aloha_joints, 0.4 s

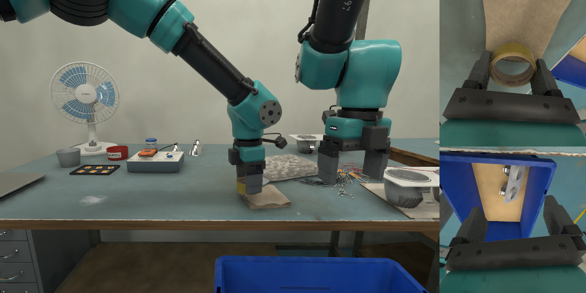R joints -2 45 90 -28 49 -24, 694 -278 131, 0 -1 -100, 71 -71 1, 90. L joints -24 68 73 -23 48 -5, 728 -56 50, 4 -4 -100, -71 -71 0, 63. Camera 223 -285 277, 82 52 -23, 53 -85 1
[-0.416, 1.178, 1.267, -0.408, 0.833, -0.080, 0.67, -0.035, 0.786, 1.577, -0.483, 0.851, -0.417, 0.96]

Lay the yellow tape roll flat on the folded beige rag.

[-0.433, 1.244, 1.139, -0.384, 0.892, -0.098, 0.56, -0.035, 0.786, 1.577, -0.482, 0.851, -0.418, 0.96]
